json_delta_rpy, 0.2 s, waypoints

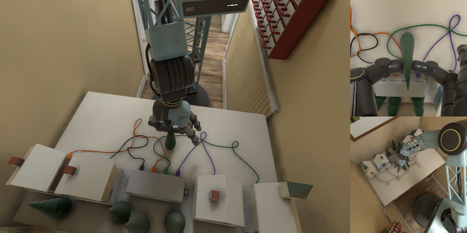R 647 -252 140, 1 0 -100, 39 92 0, 10, tips 0 -20 158, 30 99 175, 0 14 160, -30 95 177. Base. Camera 923 -321 676, -52 15 -84, 24 97 2

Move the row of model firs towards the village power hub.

{"arm": {"position": {"x": 0.1, "y": -0.1, "z": -2.2}, "rotation": {"roll": 0.0, "pitch": -0.1, "yaw": -0.3}, "grip": 0.00, "thumb": {"thumb_x": 0.0, "thumb_y": 2.0, "thumb_z": -1.0}, "index": {"index_x": 0.0, "index_y": -0.2, "index_z": 0.1}, "middle": {"middle_x": 0.0, "middle_y": -2.0, "middle_z": -1.0}, "ring": {"ring_x": 0.0, "ring_y": -0.1, "ring_z": 0.1}}}
